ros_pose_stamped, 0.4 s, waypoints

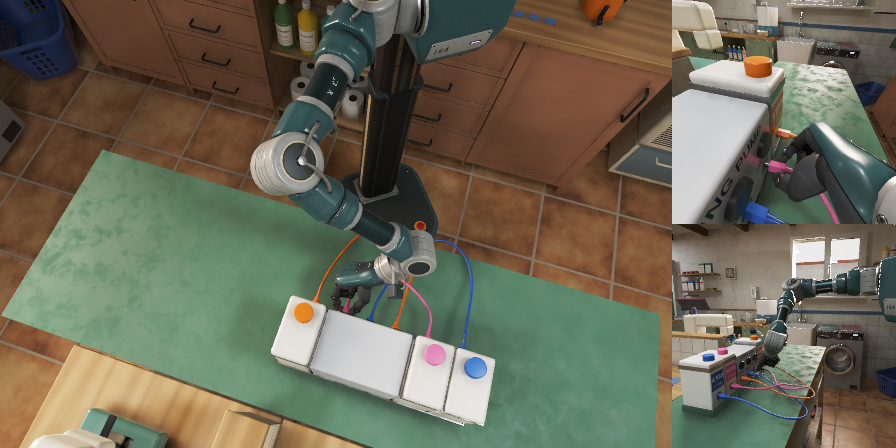R 495 -350 950, 43 -33 -84, -61 -79 -1, 5, tips 14 33 124, 16 60 125, 7 45 63, -10 43 56, -22 41 51. Base. Camera 695 -440 1945, -37 12 -92, 31 95 0
pose: {position: {x: 0.4951, y: -0.3502, z: 0.9497}, orientation: {x: 0.907, y: -0.313, z: 0.267, w: 0.089}}
gripper: {position: 0.0048}
thumb: {thumb_x: 0.0135, thumb_y: 0.0327, thumb_z: 0.1237}
index: {index_x: 0.0156, index_y: 0.0596, index_z: 0.1255}
middle: {middle_x: 0.0069, middle_y: 0.0455, middle_z: 0.0628}
ring: {ring_x: -0.0100, ring_y: 0.0433, ring_z: 0.0559}
little: {little_x: -0.0217, little_y: 0.0413, little_z: 0.0512}
base: {forward: 0.0000, left: 0.0000, turn_left: 0.000}

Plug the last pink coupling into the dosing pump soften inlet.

pose: {position: {x: 0.5103, y: -0.3551, z: 0.9497}, orientation: {x: 0.887, y: -0.367, z: 0.261, w: 0.104}}
gripper: {position: 0.0000}
thumb: {thumb_x: 0.0195, thumb_y: 0.0641, thumb_z: 0.1096}
index: {index_x: 0.0215, index_y: 0.0286, index_z: 0.1084}
middle: {middle_x: 0.0068, middle_y: 0.0446, middle_z: 0.0635}
ring: {ring_x: -0.0102, ring_y: 0.0435, ring_z: 0.0556}
little: {little_x: -0.0213, little_y: 0.0413, little_z: 0.0512}
base: {forward: -0.0003, left: 0.0001, turn_left: -0.001}
